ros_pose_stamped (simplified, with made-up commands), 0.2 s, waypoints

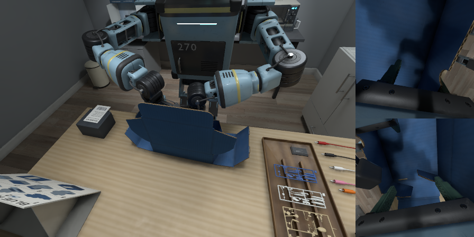R 491 -90 90, -6 1 -100, 100 1 -6, 93. L 433 50 16, -3 0 -100, -100 5 3, 63. Base. Camera 942 124 602, -69 -21 -70, -23 97 -7
right_pose: {position: {x: 0.4912, y: -0.0902, z: 0.0899}, orientation: {x: -0.702, y: -0.711, z: 0.018, w: 0.026}}
right_gripper: {position: 0.0934}
left_pose: {position: {x: 0.4329, y: 0.0500, z: 0.0158}, orientation: {x: 0.689, y: -0.724, z: -0.012, w: 0.012}}
left_gripper: {position: 0.0631}
base: {forward: 0.0000, left: 0.0000, turn_left: 0.000}

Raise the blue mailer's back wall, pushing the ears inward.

right_pose: {position: {x: 0.4895, y: -0.1008, z: 0.0819}, orientation: {x: -0.657, y: -0.752, z: 0.033, w: 0.042}}
right_gripper: {position: 0.0937}
left_pose: {position: {x: 0.4337, y: 0.0508, z: 0.0039}, orientation: {x: 0.689, y: -0.724, z: -0.024, w: 0.023}}
left_gripper: {position: 0.0637}
